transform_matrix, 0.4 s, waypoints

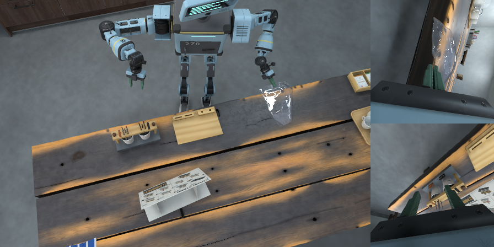R 405 -401 1069, 32 -8 -94, 26 97 0, 61. L 216 560 777, 65 55 -53, 51 20 84, 2. Base. Camera 1390 -88 2741, -40 0 -92, -1 100 0
right matrix: -0.913 0.256 0.317 0.405 0.242 0.967 -0.084 -0.401 -0.328 0.000 -0.945 1.069; gripper: 0.061
left matrix: -0.567 0.506 0.650 0.216 0.811 0.203 0.549 0.560 0.146 0.838 -0.526 0.777; gripper: 0.002
base: 0.000 0.000 0.000

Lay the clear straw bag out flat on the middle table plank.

right matrix: -0.913 0.256 0.316 0.405 0.242 0.967 -0.084 -0.401 -0.327 -0.001 -0.945 1.069
left matrix: -0.351 0.685 0.638 0.281 0.908 0.081 0.411 0.587 0.230 0.724 -0.651 0.920; gripper: 0.000
